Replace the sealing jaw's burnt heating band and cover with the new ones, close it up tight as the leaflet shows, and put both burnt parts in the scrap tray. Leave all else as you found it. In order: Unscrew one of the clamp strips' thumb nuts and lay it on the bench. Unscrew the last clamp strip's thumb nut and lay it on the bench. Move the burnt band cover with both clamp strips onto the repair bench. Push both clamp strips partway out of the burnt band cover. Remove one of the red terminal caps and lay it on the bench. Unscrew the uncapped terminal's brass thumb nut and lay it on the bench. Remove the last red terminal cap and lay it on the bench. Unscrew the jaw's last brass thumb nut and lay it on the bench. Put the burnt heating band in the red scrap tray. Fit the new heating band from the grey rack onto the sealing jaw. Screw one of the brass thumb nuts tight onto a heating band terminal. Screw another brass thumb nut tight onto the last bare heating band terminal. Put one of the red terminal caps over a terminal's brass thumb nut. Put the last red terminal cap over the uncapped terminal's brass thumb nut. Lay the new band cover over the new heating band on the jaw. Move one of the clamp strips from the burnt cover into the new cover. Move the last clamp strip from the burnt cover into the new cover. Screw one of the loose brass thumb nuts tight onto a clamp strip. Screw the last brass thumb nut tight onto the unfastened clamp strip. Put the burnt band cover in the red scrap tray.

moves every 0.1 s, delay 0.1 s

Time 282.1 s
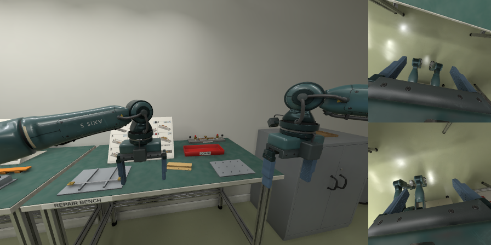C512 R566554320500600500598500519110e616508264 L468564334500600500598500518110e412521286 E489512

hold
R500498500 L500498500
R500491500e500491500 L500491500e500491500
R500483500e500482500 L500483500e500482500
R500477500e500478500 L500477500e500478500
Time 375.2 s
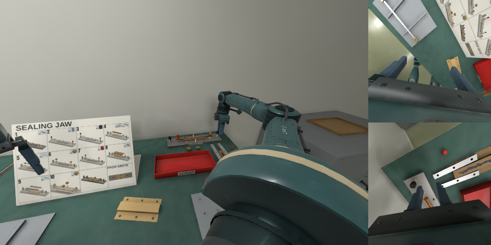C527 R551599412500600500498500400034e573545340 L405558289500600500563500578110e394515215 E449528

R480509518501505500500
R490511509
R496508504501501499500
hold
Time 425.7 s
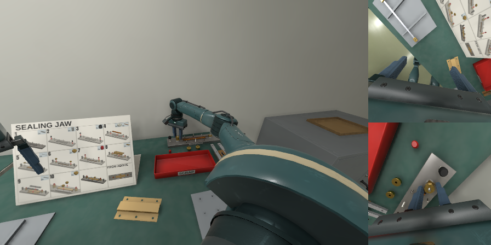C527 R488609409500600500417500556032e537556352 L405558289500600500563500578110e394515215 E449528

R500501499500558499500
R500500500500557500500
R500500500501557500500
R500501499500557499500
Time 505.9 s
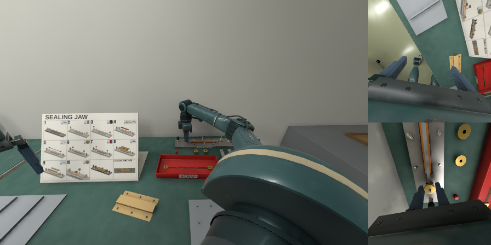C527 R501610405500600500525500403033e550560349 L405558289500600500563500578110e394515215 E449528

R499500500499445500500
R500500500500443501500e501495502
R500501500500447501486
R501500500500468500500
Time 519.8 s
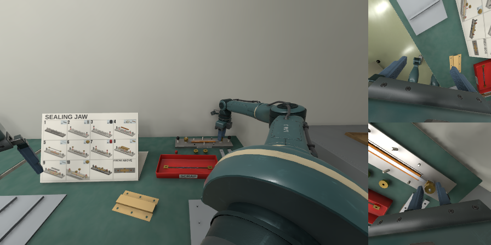C527 R555608406500600500558500582033e579541336 L405558289500600500563500578110e394515215 E449528

R500500500499443500500
R500500500499443500500
R500500500500443501500e501504500 Le500499500
R500500500500451501486
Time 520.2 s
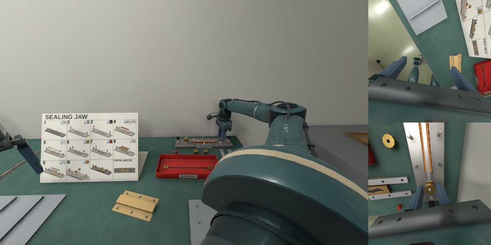C527 R555608406500600500474500597033e578541336 L405558289500600500563500578110e394515215 E449528

R499500500500489500500
R500501500500534499500
R500501500500554499500
R500501500500557500500
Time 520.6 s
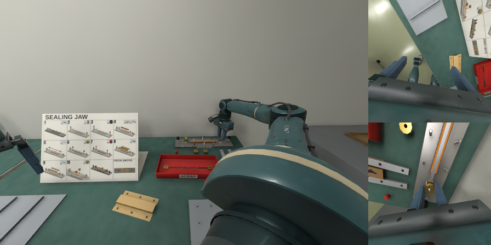C527 R555608407500600500460500592025e579542336 L405558289500600500563500578110e394515215 E449528

R500501500501557500500
R500501500501558499500
R500501499500557499500
R500501499500557500500
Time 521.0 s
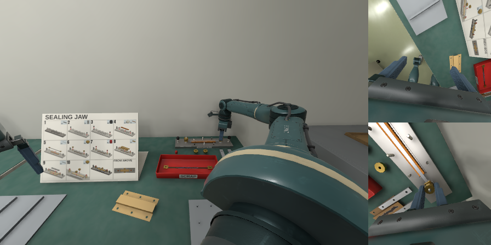C527 R555608407500600501545499589024e579542336 L405558289500600500563500578110e394515215 E449528

R500501499500557500500
R500501499500557500500
R500501499500557500500
R500501499500557499500
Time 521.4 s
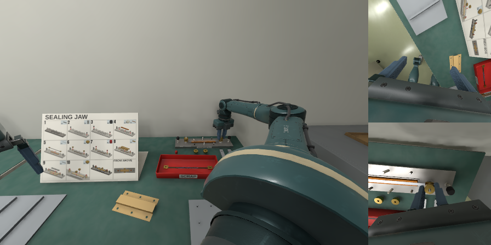C527 R555609407500600500597500523024e579542336 L405558289500600500563500578110e394515215 E449528

R500501499500557499500
R499501499500558500500
R499501499500557500500
R499501499501557500500
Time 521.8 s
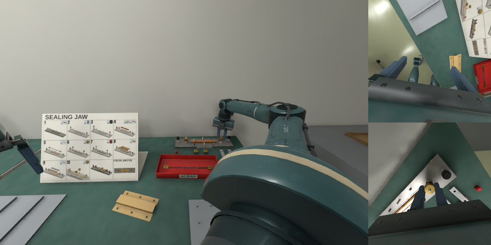C527 R555609407500600500580500439024e578542336 L405558289500600500563500578110e394515215 E449528

R499501499501557500500
R499501499500553500500
R499501499500533500500
hold
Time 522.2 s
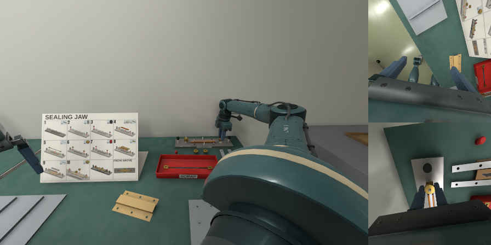C527 R555609407500600500507500400024e578541336 L405558289500600500563500578110e394515215 E449528

hold
hold
R500500500500500500500
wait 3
R499500500500475500510
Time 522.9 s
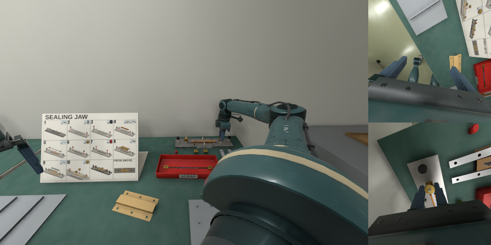C527 R555609407500600500496500400024e579541336 L405558289500600500563500578110e394515215 E449528

R499501500499451500508
R499501500499443501500
R499501500499443501500
R499501500499443500500
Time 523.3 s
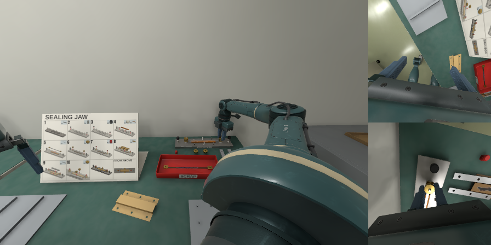C527 R555609407500600500553500415024e578541336 L405558289500600500563500578110e394515215 E449528

R500500500499443500500
R500499500499443500500
R500500500500443501500
R500500500499443501500
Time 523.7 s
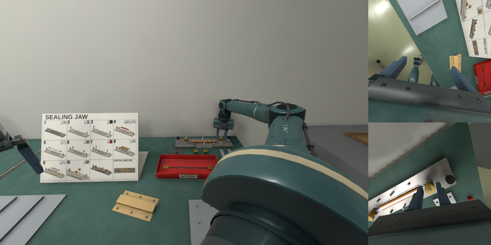C527 R555609407500600500599500486032e578541337 L405558289500600500563500578110e394515215 E449528

R501500500499443500500
R500500500500443500500
R500500500500443500500
R500500500500443500500
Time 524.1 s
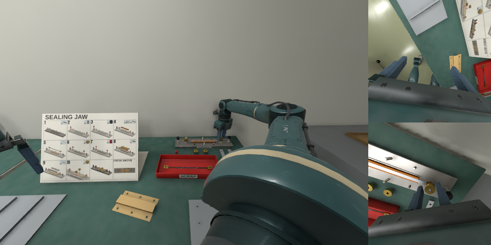C527 R555609407500600500574500567032e578541336 L405558289500600500563500578110e394515215 E449528

R500500500499443500500
R500500500499443500500
R500500500500443501500
R500500500500443501500
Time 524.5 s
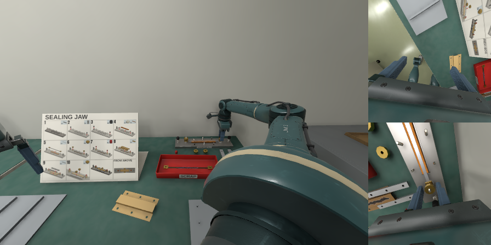C527 R555609407500600500495500600032e578541336 L405558289500600500563500578110e394515215 E449528

R501500500500451500486
R500500500500492500500
R500500500500535500500
R500500500500554500500
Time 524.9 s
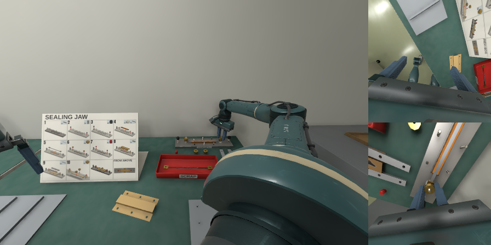C527 R555609407500600500443500582024e579541336 L405558289500600500563500578110e394515215 E449528

R500500500500557499500
R500500500500557499500
R500500500501557500500
R500500500501557499500
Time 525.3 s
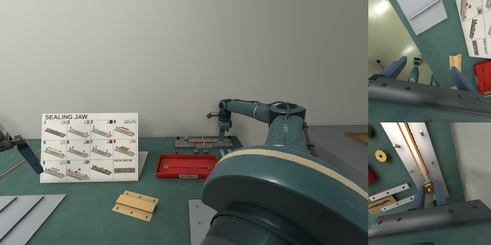C527 R555609407500600500524500597023e578541336 L405558289500600500563500578110e394515215 E449528

R500500500501557499500
R500500500501557499500
R500500500501557500500
R500500499501557500500
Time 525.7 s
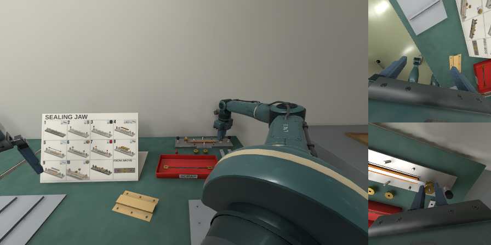C527 R555609407500600500590500543023e578541336 L405558289500600500563500578110e394515215 E449528

R500500499500557499500
R499500499500557499500
R499500499500557499500
R499500499500557500500
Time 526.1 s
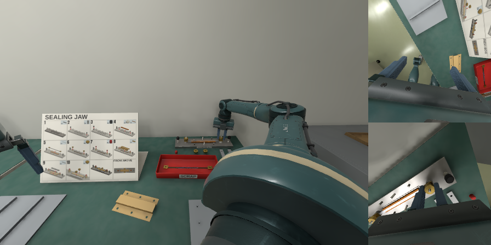C527 R555609407500600500591500458023e578541336 L405558289500600500563500578110e394515215 E449528

R499500499500557500500
R499500500500557500500
R499500500501550499510
R499500500500509500509
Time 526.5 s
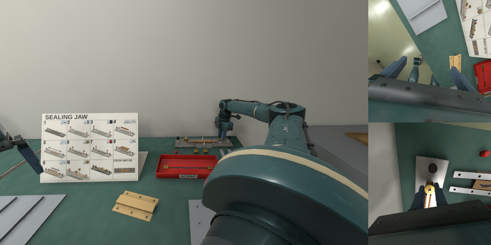C527 R555609407500600500526500403023e578541337 L405558289500600500563500578110e394515215 E449528

R499500500500465500500
R500500500500446500500
R501500500500443500500e502503500
R501500500499443500500
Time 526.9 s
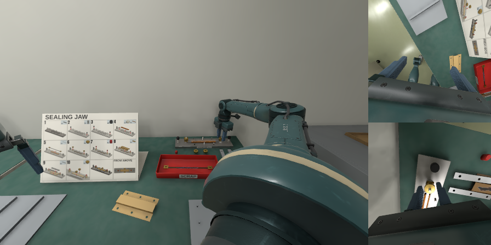C527 R555609407500600500553500415033e578540337 L405558289500600500563500578110e394515215 E449528

R500500500499443500500
R500500500499443501500
R500500500499443501500
R500500500500443500500
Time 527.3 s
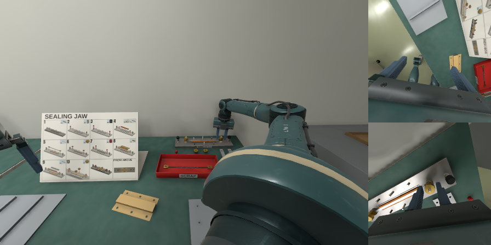C527 R555608407500600500599500486032e578541336 L405557289500600500563500578110e394515215 E449528

R500500500500443500500
R500500500500443500500
R500500500499443500500
R500500500499443500500
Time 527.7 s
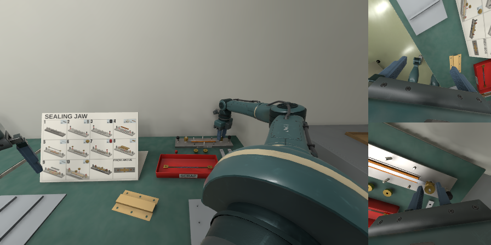C527 R555608407500600500574500567032e578540336 L405557289500600500563500578110e394515215 E449528

R500500500500443501500
R500500500500443501500
R500500500499443500500
R500500500499443500500
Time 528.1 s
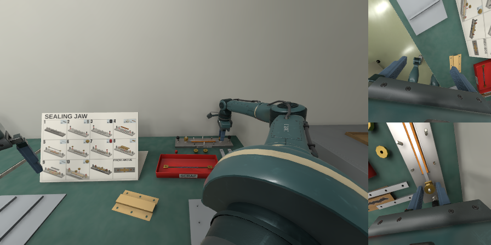C527 R555608407500600500495500600032e579540336 L405557289500600500563500578110e394515215 E449528

R500500500500451500486
R500500500500492500500
R500500500500535500500
R500500500501554500500
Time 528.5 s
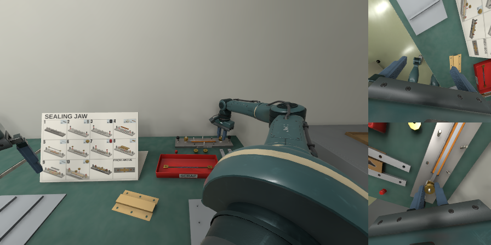C527 R555608407500600500443500582025e578541337 L405557289500600500563500578110e394515215 E449528

R500500500501557499500
R500500500500557499500
R500500500501557500500
R500500500501557500500
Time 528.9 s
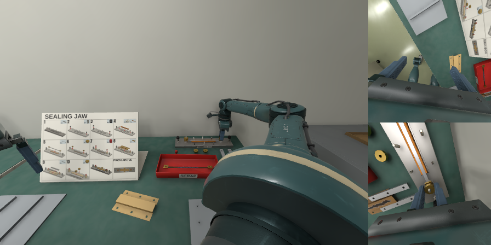C527 R555608407500600500524500597025e578540337 L405557289500600500563500578110e394515215 E449528

R500500500500557500500
R500500500500557499500
R500500500500557499500
R500500499501558499500
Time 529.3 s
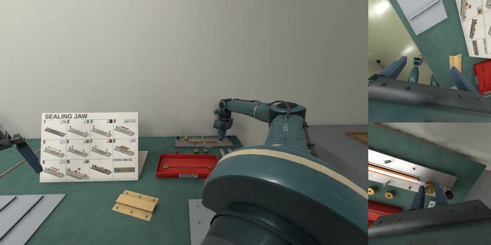C527 R555608407500600500590500544025e578540337 L405557289500600500563500578110e394515215 E449528

R500500499501557499500
R499500499500557500500
R499500499500557500500
R499500499500557500500
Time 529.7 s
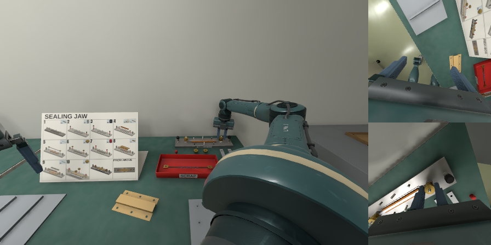C527 R555608407500600500591500458025e578540336 L405557289500600500563500578110e394515215 E449528

R499500500500557500500
R499500500501557500500
R499500500501553499500
R499500500500533500500
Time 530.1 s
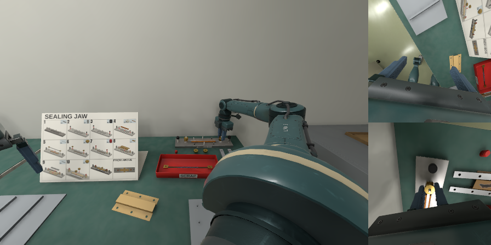C527 R555608407500600500526500403025e578540337 L405557289500600500563500578110e394515215 E449528

hold
hold
R499500500500500500500
hold
hold
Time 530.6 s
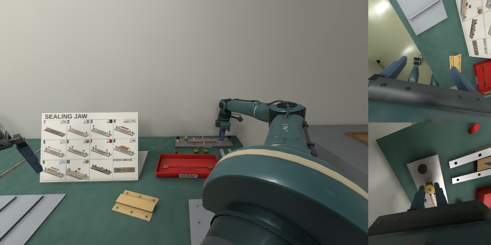C527 R555608407500600500496500400025e578540337 L405557289500600500563500578110e394515215 E449528

R499500500500475500510
R499500500500451501508
R500500500499443501500
R501500500499443500500
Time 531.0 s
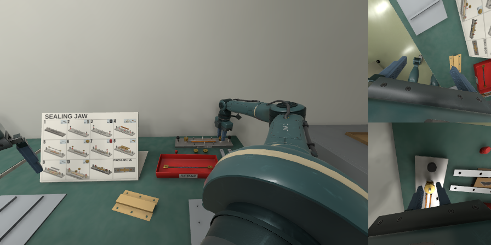C527 R555608407500600500543500410033e578540336 L405557289500600500563500578110e394515215 E449528

R500500500500443500500
R500500500500443500500
R500500500499443500500
R500500500499443500500
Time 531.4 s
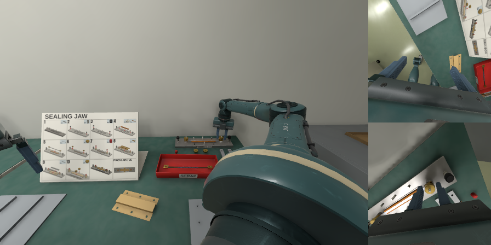C527 R555608407500600500597500475033e578540337 L405557289500600500563500578110e394515215 E449528

R500500500499443501500
R500500500499443501500
R500500500500443500500
R500500500500443500500
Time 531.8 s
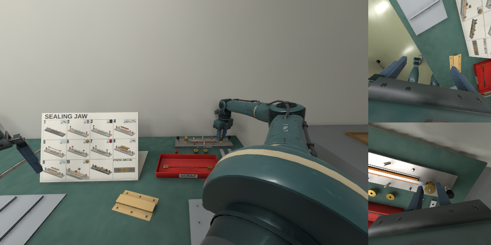C527 R555608407500600500581500559033e578540337 L405557289500600500563500578110e394515215 E449528

R501500500500443500500
R500500500499443500500
R500500500499442500500
R499500500500443501500
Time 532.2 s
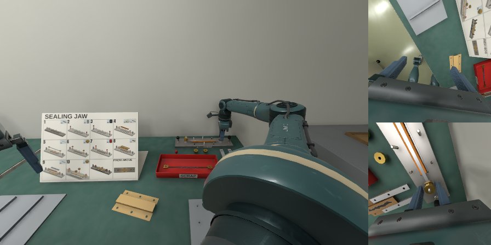C527 R555608407500600500506500600033e578540337 L405557289500600500563500578110e394515215 E449528

R500500500500443501500
R501500500499451500486
R500501500500492500500
R500500500501535500500
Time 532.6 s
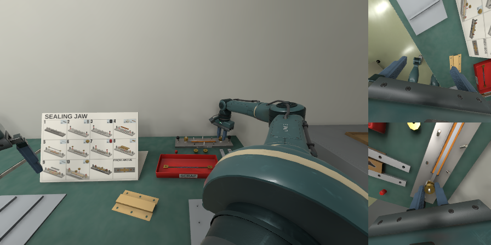C527 R555608407500600500439500579026e578540337 L405557289500600500563500578110e394515215 E449528

R500500500501554499500
R500500500500557499500
R500500500500557500500
R500500500501557500500
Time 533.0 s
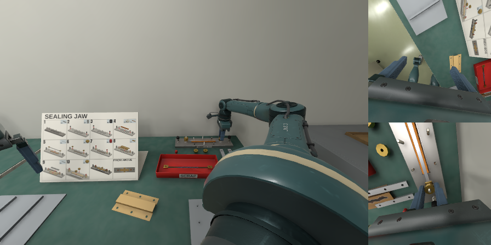C527 R555608407500600500514500599025e578540337 L405557289500600500563500578110e394515215 E449528

R500500500501557500500
R500500500501557500500
R500500500501557499500
R500500500500557499500
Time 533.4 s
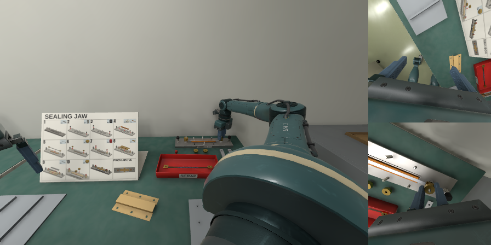C527 R555609407500600500585500553025e578540336 L405557289500600500563500578110e394515215 E449528

R500501500500557499500
R500501500501557499500
R500501500501557499500
R499501499501557500500
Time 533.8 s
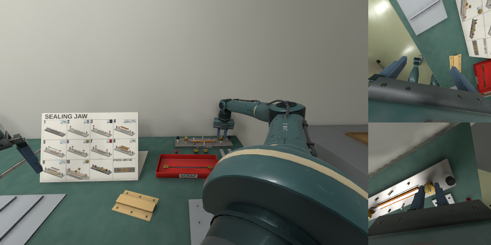C527 R555609407500600500595500469025e578540337 L405557289500600500563500578110e394515215 E449528

R499501500500557500500
R499501500500557500500
R499501500500557500500
R499501500500550500510
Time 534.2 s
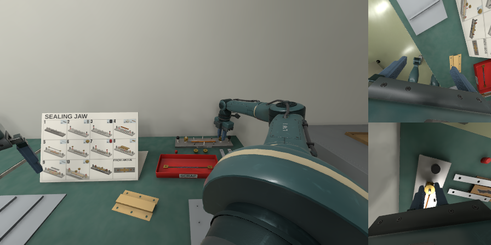C527 R555609407500600500537500407025e578540337 L405557289500600500563500578110e394515215 E449528

R499501500500509500507
R500500500500465500500
R501499500500446500500
R500499500500443500500
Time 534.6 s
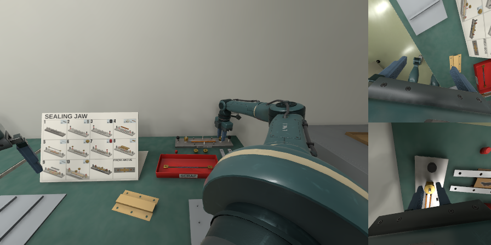C527 R555609407500600500543500410032e578540337 L405557289500600500563500578110e394515215 E449528

R500500500499443500500
R500500500499443500500
R500500500500443501500
R500500500500443501500
